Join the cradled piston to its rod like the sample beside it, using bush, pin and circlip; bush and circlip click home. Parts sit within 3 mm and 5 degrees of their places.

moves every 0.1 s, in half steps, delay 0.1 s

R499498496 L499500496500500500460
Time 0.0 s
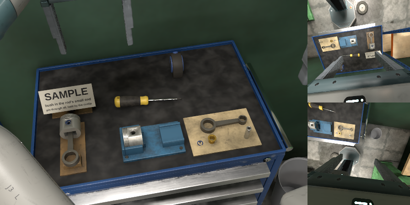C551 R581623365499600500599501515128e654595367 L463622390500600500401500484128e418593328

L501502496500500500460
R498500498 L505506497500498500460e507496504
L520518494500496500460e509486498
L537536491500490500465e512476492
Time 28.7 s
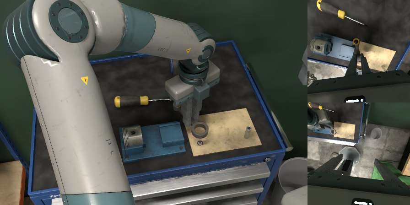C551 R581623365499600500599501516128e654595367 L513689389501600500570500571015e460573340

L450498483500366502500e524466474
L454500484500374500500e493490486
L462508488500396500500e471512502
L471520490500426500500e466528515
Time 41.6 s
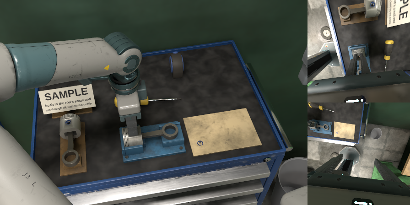C551 R581623365499600500599501516128e654595367 L477688381500600500483500599013e419589325

hold
hold
hold
L498500498500500500514
L498500498500500500511
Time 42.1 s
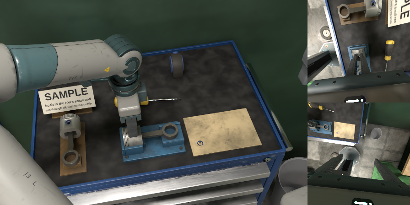C551 R581623365499600500599501516128e654595367 L477688381500600500483500599017e419589325

hold
hold
L498496498
L498490498
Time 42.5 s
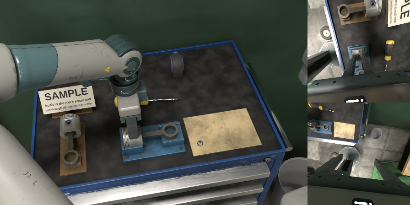C551 R581623365499600500599501516128e654595367 L477688381500600500483500599024e419589325

L507484497500518500500
L521484496500548500500
L540488494500582500500
L556496496502612500500e520520541
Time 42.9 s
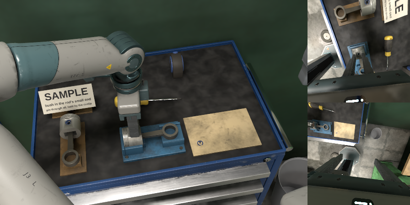C551 R581623365499600500599501516128e654595367 L480686381500600500505500600024e419590327

L564502495502630500500e526526550
L568506496500638500500e529530555
L571508494500642500500e533534558
L570508496500642498500e533536556
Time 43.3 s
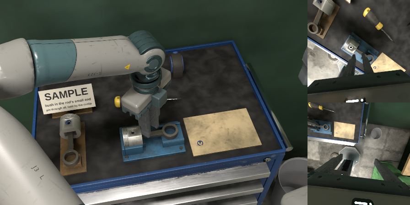C551 R581623365499600500599501516128e654595367 L491687381499600500574501567024e424594334

L570506496500642498500e534536554
L570506496500642498500e537536555
L571506494500642498500e539538555
L571508494500642500500e545538557
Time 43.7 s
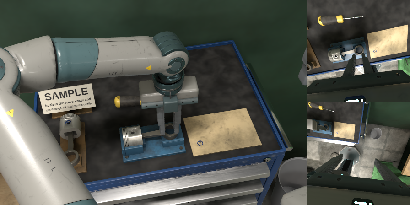C551 R581623365499600500599501516128e654595367 L504688380500600500599500489024e429599343

L569508494502640498500e544540552
L568510496502640498500e547540551
L560522496500626498500
L550542496500602500500
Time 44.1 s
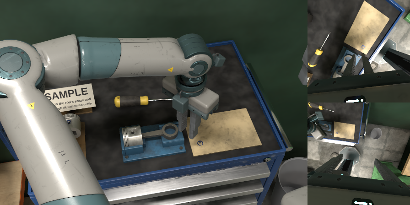C551 R581623365499600500599501516128e654595367 L515690380500600500560500420024e437604351

L533552497500570500500
L517544495500538498500
L505528497
hold
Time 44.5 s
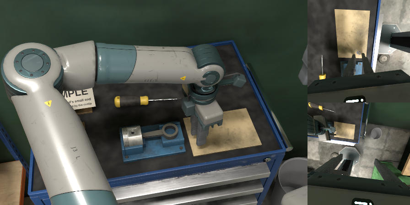C551 R581623365499600500599501516128e654595367 L520697380500600500533500406024e440611355

L498504498
hold
hold
hold
L498508498
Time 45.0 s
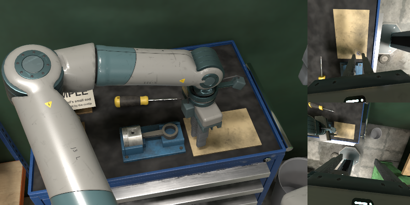C551 R581623365499600500599501516128e654595367 L520698380501600500533500406024e440611355

L498516498502498500500
L499522496
L498520498
L498514498500500500500
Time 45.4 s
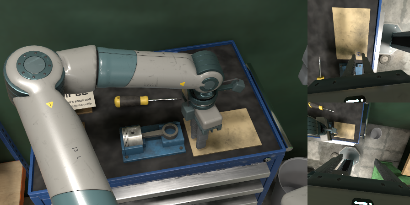C551 R581623365499600500599501516128e654595367 L520701380500600501534500406024e440613356

hold
hold
hold
L498500498500500500476
hold
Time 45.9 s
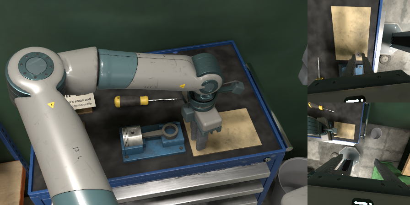C551 R581623365499600500599501516128e654595367 L520702380500600500534500406024e440614357

hold
hold
L498498498500498500500
L498492498500494500500
L498482498500486500500
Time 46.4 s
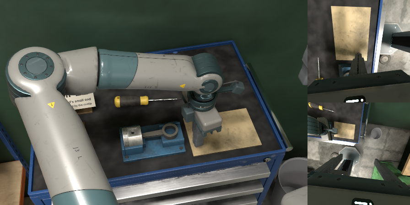C551 R581623365499600500599501516128e654595367 L520702380500600500534500406001e440614357

L499454496500464500500e508466491
L496428497500438500500e506448483
L484418497500406500500e498434471
L468426497500382500500e487438463
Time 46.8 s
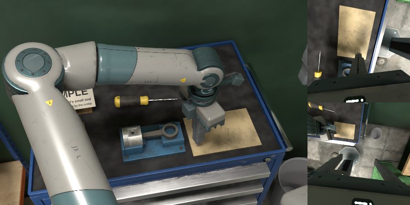C551 R581623365499600500599501516128e654595367 L520694380500600500556500417001e440605353

L449448499500368500500e476446458
L436470501500362500500e470458459
L430484502500358500500e468466458
L428490501500358500500e468468458
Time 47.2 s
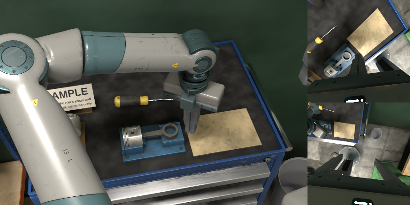C551 R581623365499600500599501516128e654595367 L512686380500600500598500479001e434597345

L428490501500358500500e470470457
L429490499500358500500e474468458
L428490501500358500500e476470458
L428490501500358500500e480470459
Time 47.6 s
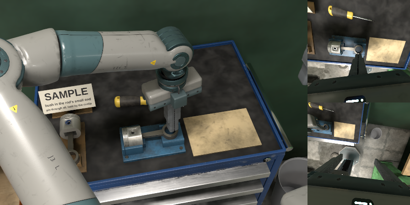C551 R581623365499600500599501516128e654595367 L500684381500600500581500559001e429591337

L430492502500362500500e484470462
L433494500500370500500e489472465
L441500500500390500500
L449508499500414500500
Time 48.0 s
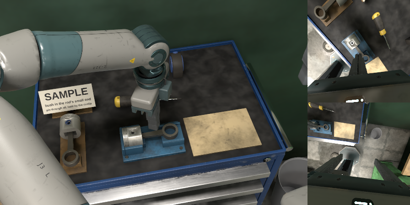C551 R581623365499600500599501516128e654595367 L488683382500600500514500599001e425585329

L464512498500448500500
L478514497500474502500
L488508498
hold
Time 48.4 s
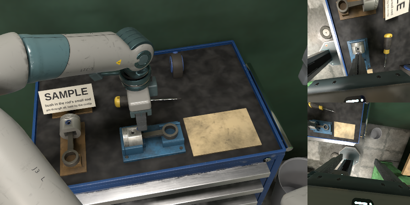C551 R580623365499600500599501516128e654595367 L482685382500600500484500599001e424585327

L496500497500500500500
hold
L498500498
hold
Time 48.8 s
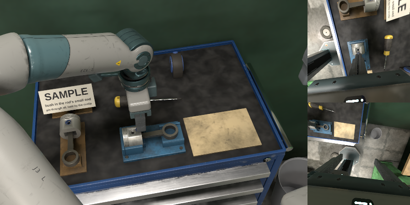C551 R581623365499600500599501516128e654595367 L482685382500600500483500599001e424585327

hold
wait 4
L495500497
L491500496
L481502494
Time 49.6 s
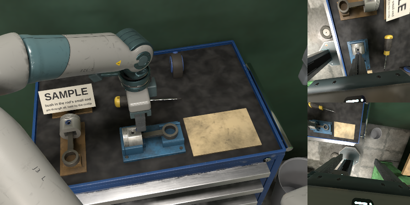C551 R581623365499600500599501516128e654595367 L482686382500600500483500599001e424585327

L475502493
L477506493
L483508494
L491510496
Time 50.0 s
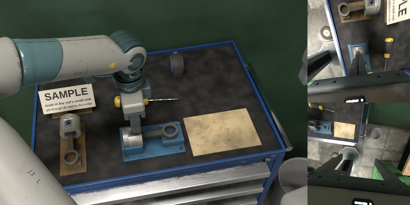C551 R580623365499600500599501516128e654595367 L478686381500600500483500599001e421586325

L496510497
L498510498
Le497518514
hold
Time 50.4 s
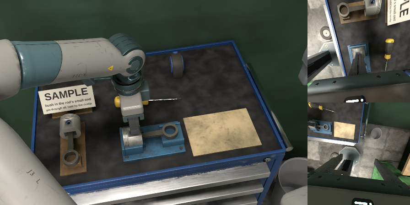C551 R581623365499600500599501516128e654595367 L478688381500600500483500599001e421587326

hold
hold
hold
L498502498
L498504498
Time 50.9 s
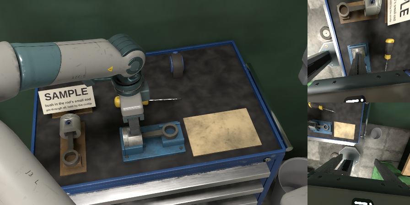C551 R581623365499600500599501516128e654595367 L478688381500600500483500599001e420589326

L498506498
hold
L499508496
hold
L499504496
L499502496
L499500496
L498498498
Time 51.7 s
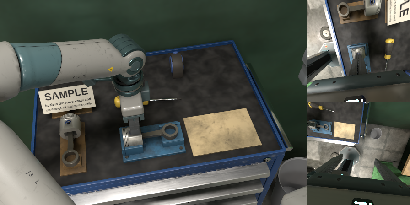C551 R581623365499600500599501516128e654595367 L478688381499600500483499599001e420589326

hold
hold
hold
L498498498500500500539
hold
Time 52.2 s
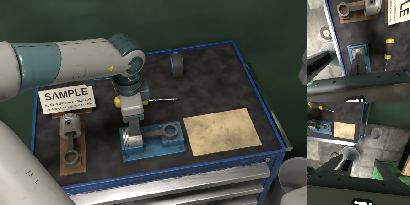C551 R581623365499600500599501516128e654595367 L478688381500600500483500599012e420589326

hold
hold
L498496498
L499490496
L499474496
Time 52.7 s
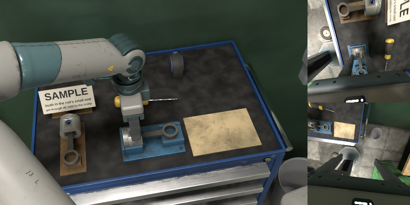C551 R581623365499600500599501516128e654595367 L478688381500600500483500599040e420588326

L497450495
L499422487
L501398474
L504392462
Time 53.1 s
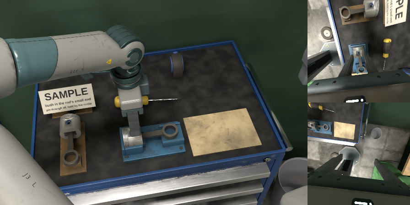C551 R581623365499600500599501516128e654595367 L478679381500600500483500599040e420584321

L506398454
L505422456
L503448468
L500474482
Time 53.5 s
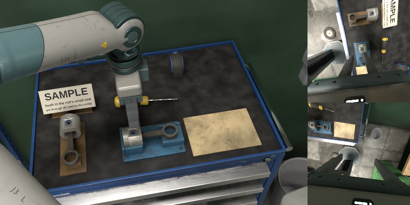C551 R581623365499600500599501516128e654595367 L479663374500600501483499599040e419579313

hold
hold
hold
hold
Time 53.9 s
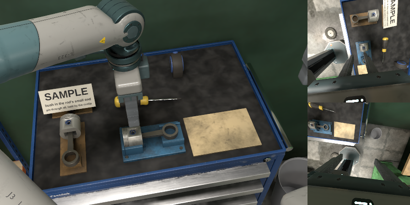C551 R580623365499600500599501516128e654595367 L479660373500600500483500599040e419578313

hold
hold
hold
hold
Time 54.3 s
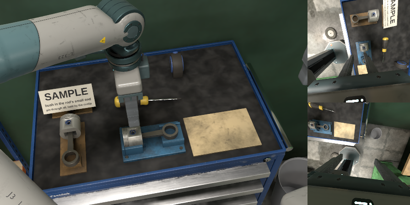C551 R581623365499600500599501516128e654595367 L479660373500600500483500599040e419578313

hold
hold
hold
hold
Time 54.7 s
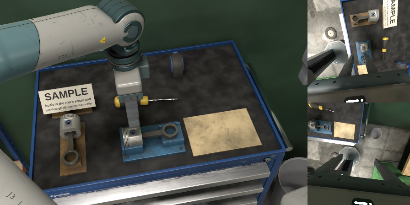C551 R581623365499600500599501516128e654595367 L479660373500600500483500599040e419578313

done
